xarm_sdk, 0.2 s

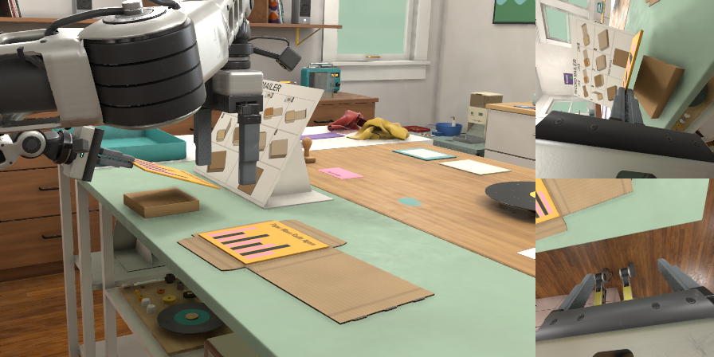R 465 -191 231, 0 0 -100, 0 -100 0, 110. L 539 399 115, 96 2 -30, -30 0 -96, 3. Base. Camera 102 -888 402, 51 83 -23, 85 -52 2
right.set_servo_cartesian([465.3, -190.5, 230.6, 180.0, 0.0, -0.1])
right.set_gripper_position(850)
left.set_servo_cartesian([538.8, 399.0, 115.4, -107.2, 0.2, -89.0])
left.set_gripper_position(23)
base.move(0.0, 0.0, 0.0)

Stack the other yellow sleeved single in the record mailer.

right.set_servo_cartesian([465.2, -190.6, 230.6, 180.0, 0.0, -0.1])
left.set_servo_cartesian([523.3, 359.1, 141.4, -107.0, 0.2, -89.0])
left.set_gripper_position(1)
